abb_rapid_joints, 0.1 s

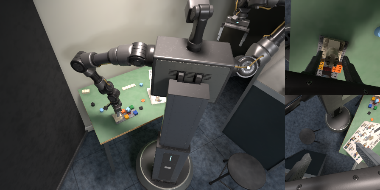R joints 144 42 -88 136 -72 66 -143, 266 -216 1426, -21 6 -98, 30 95 0, 110. L joints 18 74 -107 115 -2 -40 45, 93 441 821, 0 0 -100, 77 64 0, 48. Torso joints 929. Base. Camera -716 118 2022, 64 10 -76, 16 -99 1
T_ROB_R: MoveAbsJ [143.9,41.8,-88.2,136.4,-71.8,65.8,-143.3], vmax, fine, tool0;
T_ROB_R: g_MoveTo 110.0;
T_ROB_L: MoveAbsJ [18.4,74.1,-107.5,115.1,-1.9,-40.2,45.4], vmax, fine, tool0;
T_ROB_L: g_MoveTo 48.2;
Set_torso [929.2];
Set_base [0.0,0.0,0.0];

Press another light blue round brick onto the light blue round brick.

T_ROB_L: MoveAbsJ [18.4,74.0,-107.4,115.2,-2.0,-40.4,45.5], vmax, fine, tool0;
